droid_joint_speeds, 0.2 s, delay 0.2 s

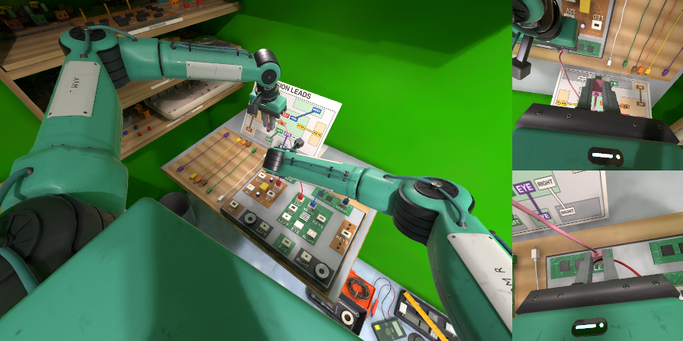R joints 76 -15 -110 63 42 -73 -78, 644 203 89, 64 -7 -77, -10 -99 0, 17. L joints 103 53 -109 99 89 -73 41, 637 314 266, 17 -1 -98, 10 99 1, 17. Torso joints 761. Base. Head 32 50. Camera 122 44 708, 54 34 -77, 53 -85 0

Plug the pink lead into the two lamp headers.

[-0.04, -0.01, -0.02, -0.05, -0.03, 0.04, 0.00, 1.00, 0.00, 0.00, 0.00, 0.00, 0.00, 0.00, 0.00, 1.00, 0.000, 0.000, 0.000, 0.00, 0.00, 0.00]
